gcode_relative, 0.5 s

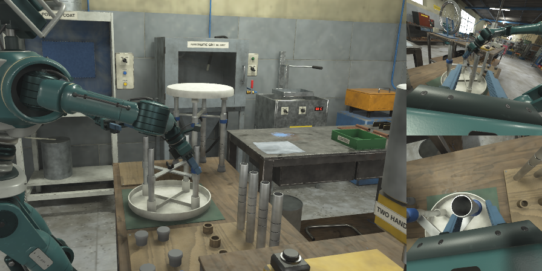R 551 -244 162, 51 -15 -85, -28 -96 0, 51. L 458 143 250, 12 -99 0, -99 -12 0, 56. Base. Camera -176 -1268 607, 58 78 -25, 81 -59 2

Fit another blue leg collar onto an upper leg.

T1 G91 G1 X0.2 Y0.5 Z36.0
